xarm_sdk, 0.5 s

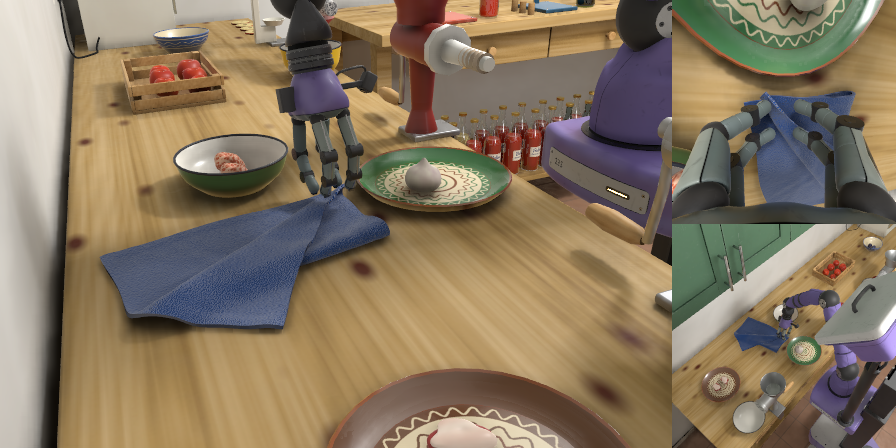R 535 -52 880, -4 25 -97, -14 96 25, 24, tips 19 -21 146, 18 19 146, -18 18 146, -18 -19 146. Camera 784 679 1211, -29 -84 -46, -94 35 -4
arm.set_servo_cartesian([534.7, -51.6, 879.9, 165.3, -0.1, -171.8])
arm.set_gripper_position(165)
arm.move_thumb(18.6, -21.4, 146.4)
arm.move_index(18.4, 19.0, 146.1)
arm.move_middle(-18.4, 18.1, 146.3)
arm.move_ring(-18.4, -19.0, 145.9)

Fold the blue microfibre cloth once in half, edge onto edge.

arm.set_servo_cartesian([543.3, -45.2, 922.5, 165.7, 0.1, -168.9])
arm.set_gripper_position(245)
arm.move_thumb(18.6, -26.4, 146.4)
arm.move_index(18.4, 27.0, 146.1)
arm.move_middle(-18.4, 25.8, 146.4)
arm.move_ring(-18.4, -27.0, 145.9)
